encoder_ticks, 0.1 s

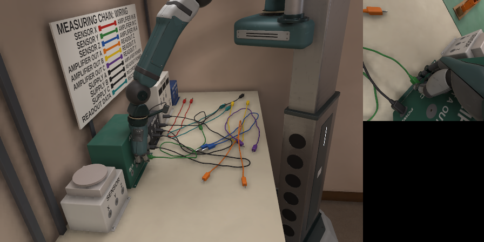R joints -71 84 60 26 -56, 270 551 52, 41 -35 -84, -44 73 -52, 3, tips 23 37 124, 28 59 126, 5 50 120. Torso joints 848. Base. Camera -394 1036 567, 62 -65 -44, -75 -66 -9
1241,2999,2734,2346,1413,3,23,37,124,28,59,126,5,50,120,848,0,0,2048

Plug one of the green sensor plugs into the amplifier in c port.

1243,2991,2749,2329,1415,0,21,72,105,20,38,117,5,43,116,848,0,0,2047
